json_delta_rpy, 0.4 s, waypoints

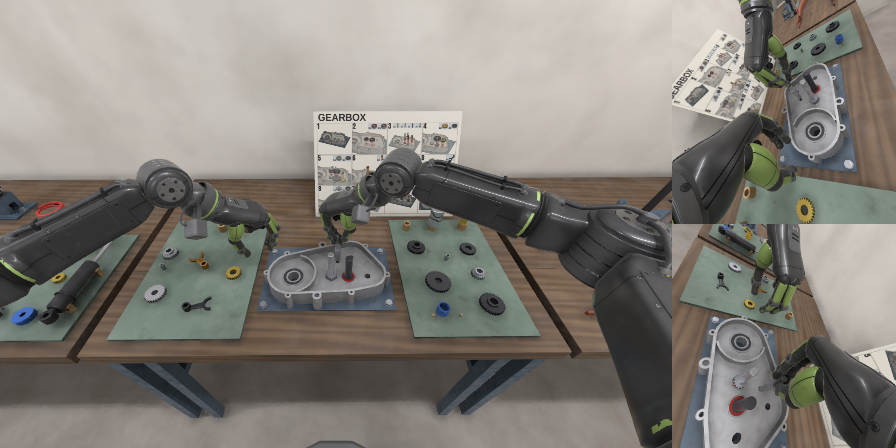R 526 -1 107, 0 2 -100, 49 87 1, 0, tips 16 35 124, 24 50 125, 6 48 125, -10 43 56, -22 42 51. L 496 170 107, 0 0 -100, -51 86 0, 34, tips 15 -22 124, 24 -71 125, 6 -71 125, -10 -40 66, -22 -39 59. Base. Head 0 43. Camera 106 1 543, 73 0 -68, 0 -100 0

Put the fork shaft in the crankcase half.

{"right": {"position": {"x": 4.0, "y": -2.0, "z": -4.0}, "rotation": {"roll": 2.6, "pitch": 0.9, "yaw": 0.0}, "thumb": {"thumb_x": 0.1, "thumb_y": 8.1, "thumb_z": -1.6}, "index": {"index_x": -2.0, "index_y": -4.7, "index_z": -1.7}, "middle": {"middle_x": -0.2, "middle_y": -3.7, "middle_z": -2.0}, "ring": {"ring_x": -0.1, "ring_y": 0.1, "ring_z": -0.4}, "little": {"little_x": 0.3, "little_y": 0.0, "little_z": 0.1}}, "left": {"position": {"x": 0.2, "y": -0.6, "z": -0.7}, "rotation": {"roll": 0.1, "pitch": 0.1, "yaw": 0.8}, "thumb": {"thumb_x": 0.1, "thumb_y": -0.7, "thumb_z": 0.1}, "middle": {"middle_x": 0.0, "middle_y": -0.1, "middle_z": 0.0}, "ring": {"ring_x": 0.0, "ring_y": 0.0, "ring_z": -0.5}, "little": {"little_x": 0.1, "little_y": 0.1, "little_z": 0.0}}, "base": {"forward": 0.2, "left": 0.5, "turn_left": 0.0}, "head": {"pan": 0.1, "tilt": 0.0}}
